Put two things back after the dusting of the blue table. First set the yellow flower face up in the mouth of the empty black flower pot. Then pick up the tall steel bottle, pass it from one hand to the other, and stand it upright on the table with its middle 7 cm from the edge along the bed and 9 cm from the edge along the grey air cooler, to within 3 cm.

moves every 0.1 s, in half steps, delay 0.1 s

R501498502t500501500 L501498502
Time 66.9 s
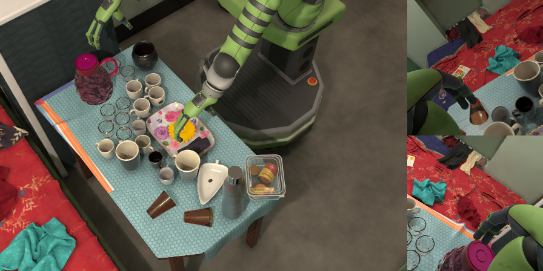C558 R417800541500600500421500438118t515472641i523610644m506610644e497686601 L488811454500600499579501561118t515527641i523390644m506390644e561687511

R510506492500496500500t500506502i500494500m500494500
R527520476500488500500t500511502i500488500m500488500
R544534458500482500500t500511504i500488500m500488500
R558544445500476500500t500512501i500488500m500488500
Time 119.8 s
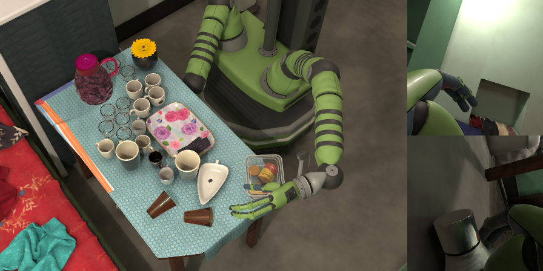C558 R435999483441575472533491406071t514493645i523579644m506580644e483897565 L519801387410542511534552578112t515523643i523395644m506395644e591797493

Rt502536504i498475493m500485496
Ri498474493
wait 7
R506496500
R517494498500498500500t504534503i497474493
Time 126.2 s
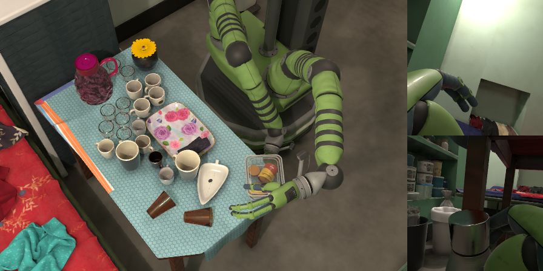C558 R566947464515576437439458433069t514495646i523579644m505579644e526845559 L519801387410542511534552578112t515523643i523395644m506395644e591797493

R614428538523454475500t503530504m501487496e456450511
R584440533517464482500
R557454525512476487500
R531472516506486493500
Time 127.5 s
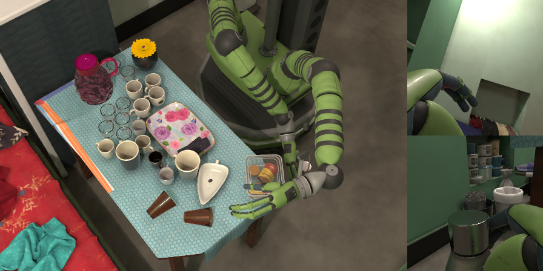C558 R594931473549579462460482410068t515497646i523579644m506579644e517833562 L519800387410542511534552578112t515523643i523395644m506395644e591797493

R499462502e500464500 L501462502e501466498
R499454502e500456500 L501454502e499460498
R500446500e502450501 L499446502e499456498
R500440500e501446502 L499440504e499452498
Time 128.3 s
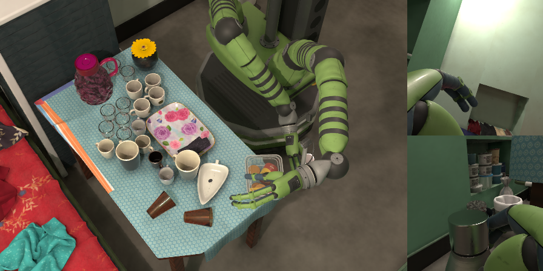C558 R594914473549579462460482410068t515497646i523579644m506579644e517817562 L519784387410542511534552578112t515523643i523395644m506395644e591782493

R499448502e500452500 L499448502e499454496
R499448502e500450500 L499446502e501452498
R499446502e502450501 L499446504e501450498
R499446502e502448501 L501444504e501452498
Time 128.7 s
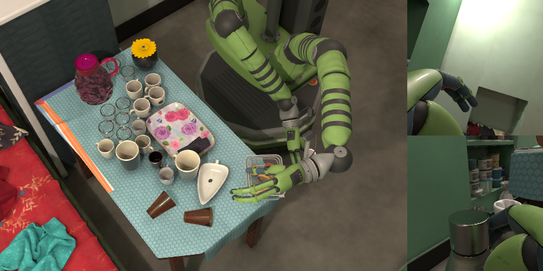C558 R593905473549579462460482410068t515496646i523579644m506579645e517808562 L519775387410542511534552578112t515523643i523395644m506395644e590773493

R501448502e502452501 L501446504e499454498
R501448502e500452500 L501448502e499456496
R499450502e501454498 L499450502e499454496
R499446502e500450500 L499448502e499452496
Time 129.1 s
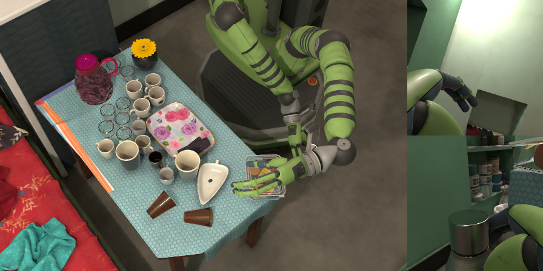C558 R594896473549579462460482410068t515496646i523579644m506579645e517799562 L519766387410542511534552578112t515523643i523395644m506395644e590764493

R499446502e500450500 L501446504e501450498
R499446502e502450501 L501448504e501452498
R499448502e502452501 L501448504e501454498
R500450500t502528504e502454501 L499450502e499456496
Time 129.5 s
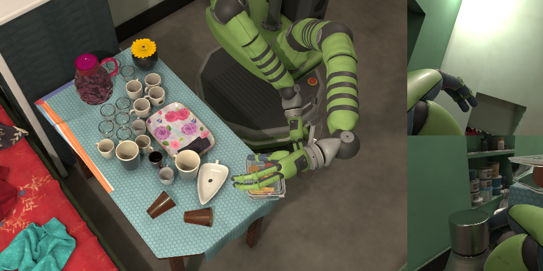C558 R593887473549579462460482410068t515496646i523579644m506579645e517790562 L519757387410542511534552578112t515523643i523395644m506395644e591755493

R499450502e501454498 L499448502e499454496
R499446502e500450500 L499446502e499452496
R499444502e500448500 L501444504e501450498
R501446502e502450501 L501446504e501452498
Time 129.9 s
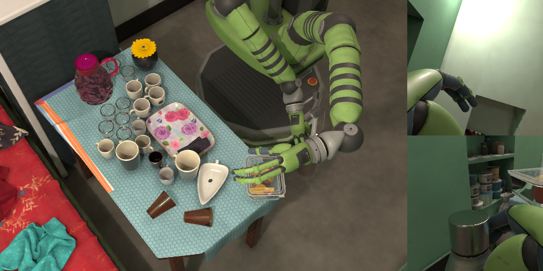C558 R593877473549579462460482410067t516497647i523579644m506579645e517779562 L519747387410542511534552578112t515523643i523395644m506395644e591744493

R501448502e502452499 L501448504e501452498
R499448502e502450501 L501448504e499452498
R499446502e500452500 L501448504e499452498
R499446502e500450500 L499446504e499454496
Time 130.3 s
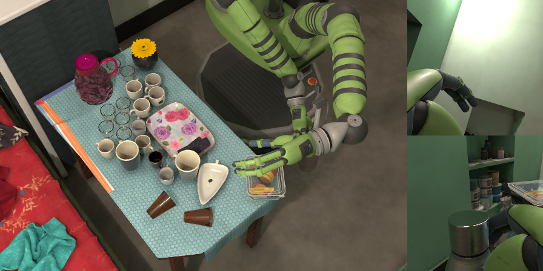C558 R594870473549579462460482410066t516498647i523579644m506579645e517772562 L519739387410542511534552578112t515523643i523395644m506395644e591737493

R499448502e500452500 L499448502e499454496
R499448502e502450499 L499446502e499454496
R499446502e502450501 L501446504e499452496
R501446502e502450501 L501446504e499452498
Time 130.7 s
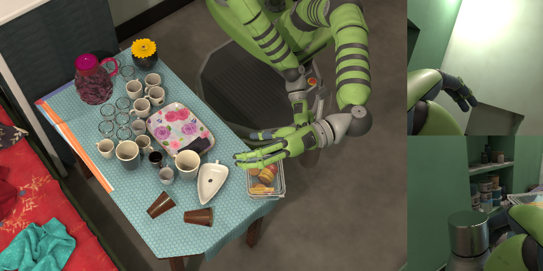C558 R593861473549579462460482410066t516498647i523579644m506579645e517763562 L519730387410542511534552578112t515523643i523395644m506395644e591728493

R501444502t501526502i497475494e500450500 L501444504e499452498
R501446502e500452500 L499446504e499452496
R499446502e500450500 L499446504e501454496
R499448502t501526503m500488497e502452501 L501448504e501454496
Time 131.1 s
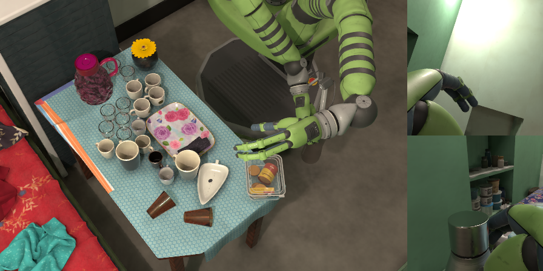C558 R594851473549579462460482410068t515496646i523579644m506579645e517754562 L519721387410542511534552578112t515523643i523395644m506395644e590719493

R499448502e502450501 L501448504e499454496
R499448502e500452500 L501448504e499454496
R499448502e500452500 L499448504e499454496
R499450502e501454498 L501450504e499454496
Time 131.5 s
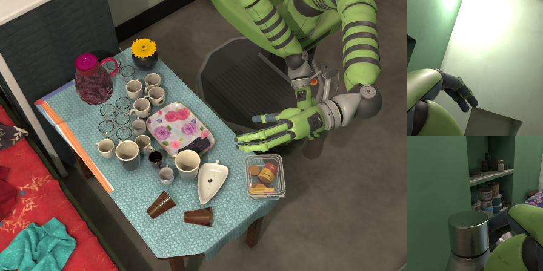C558 R594843473549579462460482410069t514495646i523579644m505579645e517745562 L519712387410542511534552578112t515523643i523395644m506395644e591710493

R501452502e502456499 L501452502e501454496
R501458502e501460496 L501458504e501454496
R499466504e501466496 L501466504e501462496
R499474504e501478498 L501476504e499474496
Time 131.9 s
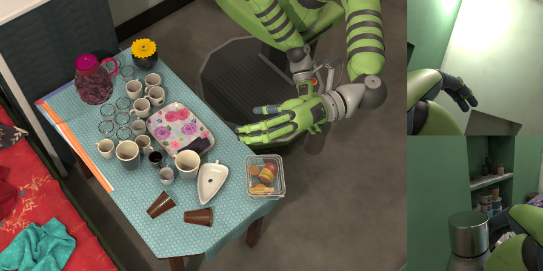C558 R594835473549579462460482410069t514495645i523579644m505579645e517737562 L519704387410542511534552578112t515523643i523395644m506395644e591701493

R499482504e502486499 L499482504e499488496
L499488504
R499494502
hold
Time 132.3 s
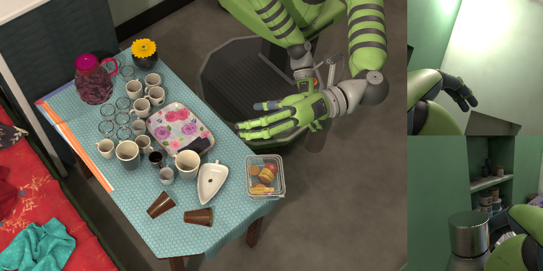C558 R593832473549579462460482410069t514495645i523579644m505579645e517734562 L519701387410542511534552578112t515523643i523395644m506395644e591697493

hold
R500492500 L501496504
R491462481497504497500e489494501
R471398445490512491500e467478508
R438318405482524483500e440458515
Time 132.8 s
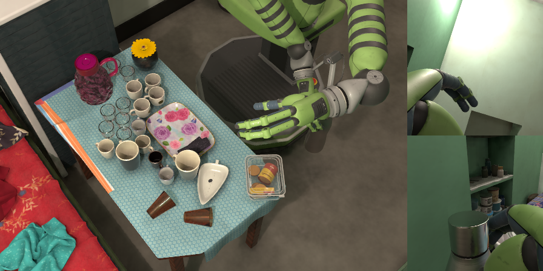C558 R593830472549578462459482410069t514495645i523579644m505579645e517733562 L519701387410542511534552578112t515523643i523395644m506395644e591697493

R401252381475532477500e419444526
R373224384473536476500e411440532
R367242407475534479500e418446536
R390302440482526483500e438460529
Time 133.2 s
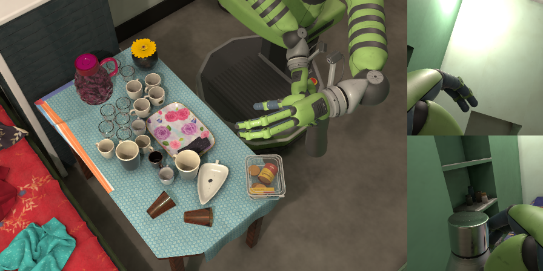C558 R578792452549566444443476422069t514495645i523579644m505579645e504724566 L519701387410542511534552578112t515523643i523395644m506395644e591697493

R435384472488514491500e466478518
R473450491
hold
hold
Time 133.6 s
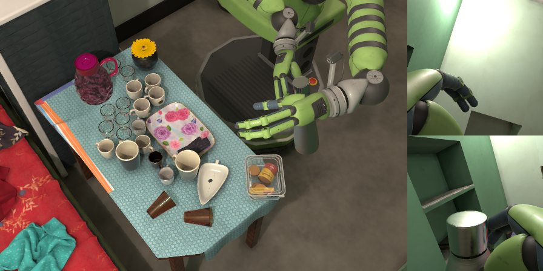C558 R564766444547558433432475431069t514495645i523579644m505579645e496719570 L519701387410542511534552578112t515523643i523395644m506395644e591697493

hold
hold
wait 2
R498496506
hold
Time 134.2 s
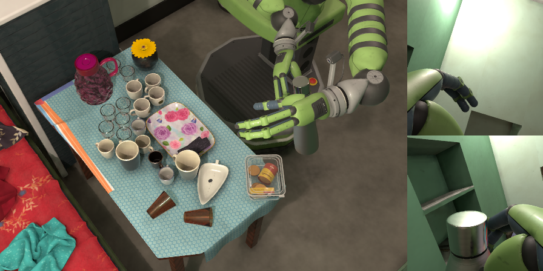C558 R564766443547557433432474431069t514495645i523579644m505579645e496719570 L519701387410542511534552578112t515523643i523395644m506395644e591697493

hold
hold
R501496502
R492498500500502500500
R458500493500510500500
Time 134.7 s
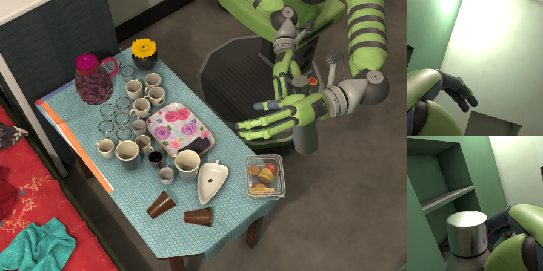C558 R563766443547557433432474431069t514495645i523579644m505579645e495719570 L519701387410542511534552578112t515523643i523395644m506395644e591697493

R394506478502522501500
R315512466503536503500e448508507
R237522464507550504500t503527504e429512512
R169530477511564507500e412516520
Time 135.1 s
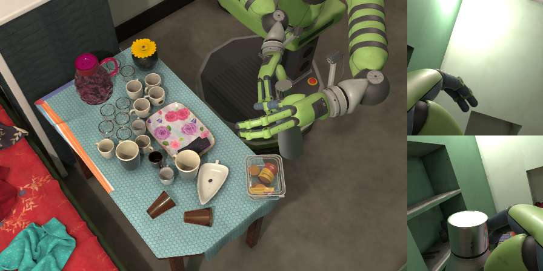C558 R547767440538558429425475439069t514495645i523579644m505579645e491719571 L519701387410542511534552578112t515523643i523395644m506395644e591697493

R118536505514574508500e402516528
R090540543516580508500
R083544582517582507500
R100546620519582507500
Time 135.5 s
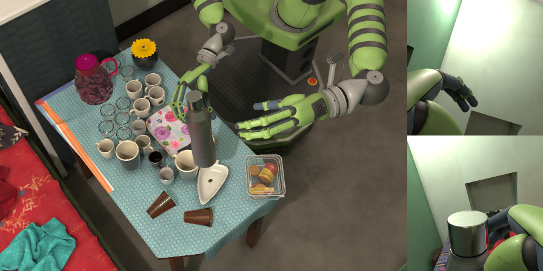C558 R481774439504565424407475473068t515496646i523579645m505579645e474721577 L519701387410542511534552578112t515523643i523395644m506395644e591697493

R137542646519578505500
R192536657519568505500
R255528646516556502500
R324520619512542501500
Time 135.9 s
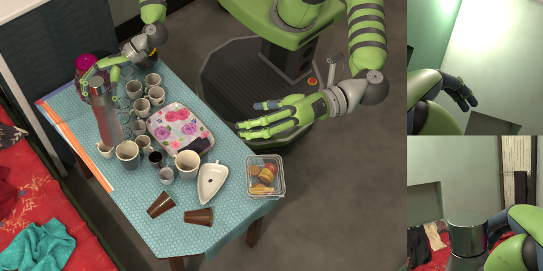C558 R414783463470573439405473515068t515496646i523579645m505579645e457723586 L519701387410542511534552578112t515523643i523395644m506395644e591697493

R394512580508528502500
R452504541
hold
hold
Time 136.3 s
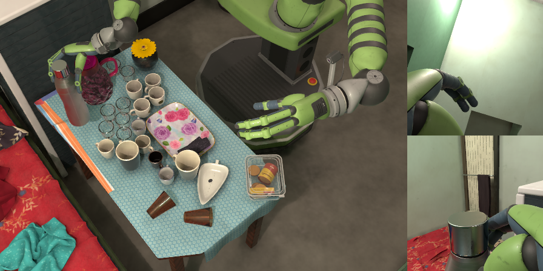C558 R389786480458576450410471532068t515496646i523579645m505578645e451725591 L519701387410542511534552578112t515523643i523395644m506395644e591697493

hold
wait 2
Rt501526503m501489498
hold
R502496501
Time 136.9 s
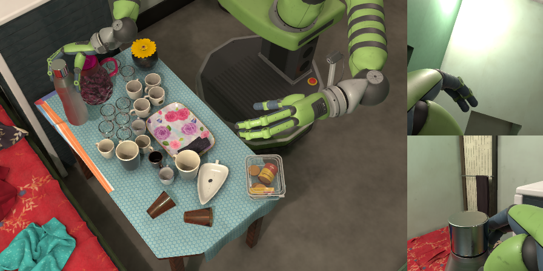C558 R388787480457576451410471533068t515496646i523579645m505579645e451725591 L519701387410542511534552578112t515523643i523395644m506395644e591697493

hold
hold
hold
R489500518500506500500
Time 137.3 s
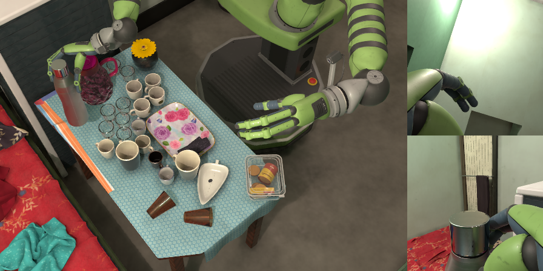C558 R389786480457576451410471533069t515495646i523579645m506579645e451725590 L519701387410542511534552578112t515523643i523395644m506395644e591697493

R474504535501510498500
R457510555501518498500
R443512568501522498500
R431512581502526501500
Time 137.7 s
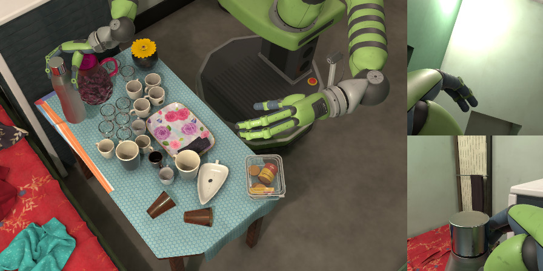C558 R385788484455576453412471537069t515495646i523579645m506579645e450725592 L519701387410542511534552578112t515523643i523395644m506395644e591697493

R423512587502528501500
R420516593502530499500
R420524593501530498500
R426538586502530499500
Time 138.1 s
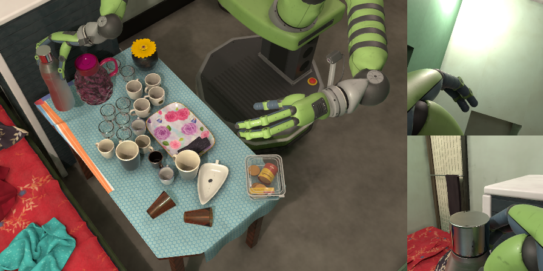C558 R371791499449577462419471551069t515495646i523579645m506579645e446725596 L519701387410542511534552578112t515523643i523395644m506395644e591697493

R434556578502528499500
R451574560502520501500e473552499
R466584543
R481586526500504500500
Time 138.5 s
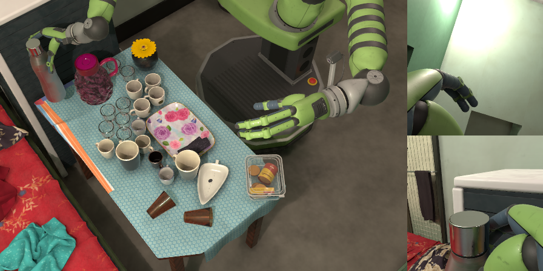C558 R359800513444578472428471564069t515495646i523579645m506579645e441731598 L519701387410542511534552578112t515523643i523395644m506395644e591697493

R489578518
R495564511
R497550510
R500536506
